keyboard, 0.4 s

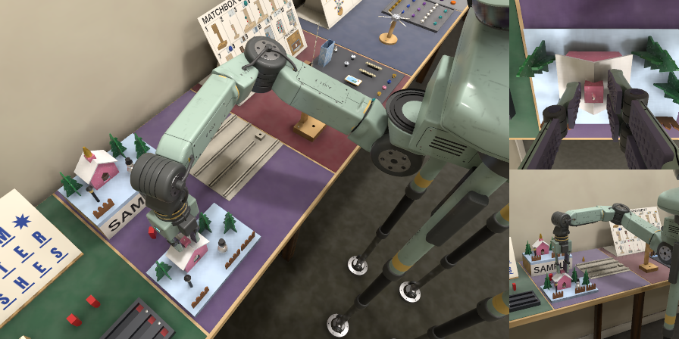R -155 715 315, 0 100 0, 62 0 79, 26. Base. Camera 827, 0 82 58, 100 0 0

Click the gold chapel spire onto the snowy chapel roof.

> a4 r42 w29 z5
